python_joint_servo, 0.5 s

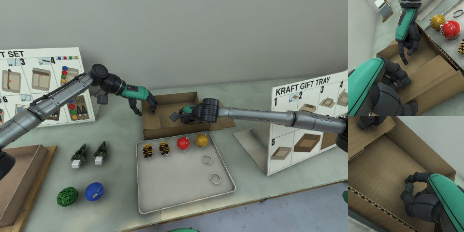R joints 73 58 -88 113 -148 59 -108, 523 -188 7, 5 1 -100, 100 -1 5, 0, tips 32 78 94, 29 110 121, 5 41 64, -10 38 59, -22 38 54. L joints 76 18 -69 57 107 -66 -66, 580 -22 66, 0 -18 -98, 4 98 -18, 37, tips 15 -21 125, 21 -73 126, 4 -73 124, -13 -73 122, -28 -74 109. Torso joints 231. Base. Head -14 38. Camera 140 -20 483, 67 -19 -71, -24 -97 3
right.servo_j([1.281, 1.021, -1.539, 1.971, -2.579, 1.030, -1.891])
right.gripper.move(0.000)
right.move_thumb(0.032, 0.078, 0.094)
right.move_index(0.029, 0.110, 0.121)
right.move_middle(0.005, 0.041, 0.064)
right.move_ring(-0.010, 0.038, 0.059)
right.move_little(-0.022, 0.038, 0.054)
left.servo_j([1.328, 0.308, -1.204, 0.993, 1.874, -1.151, -1.160])
left.gripper.move(0.037)
left.move_thumb(0.015, -0.021, 0.125)
left.move_index(0.021, -0.073, 0.126)
left.move_middle(0.004, -0.073, 0.124)
left.move_ring(-0.013, -0.073, 0.122)
left.move_little(-0.028, -0.074, 0.109)
torso.move(0.231)
base.move(0.000, 0.000, 0.000)
head.move(-0.243, 0.664)

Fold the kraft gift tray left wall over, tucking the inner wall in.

right.servo_j([1.284, 0.994, -1.550, 1.926, -2.520, 1.036, -1.934])
right.move_thumb(0.033, 0.078, 0.094)
right.move_index(0.029, 0.095, 0.125)
right.move_ring(-0.010, 0.037, 0.059)
left.servo_j([1.354, 0.274, -1.268, 0.923, 1.875, -1.157, -1.171])
left.gripper.move(0.020)
left.move_thumb(0.018, -0.052, 0.115)
left.move_index(0.020, -0.056, 0.122)
left.move_middle(0.004, -0.066, 0.123)
left.move_ring(-0.013, -0.067, 0.122)
left.move_little(-0.027, -0.069, 0.109)
torso.move(0.230)
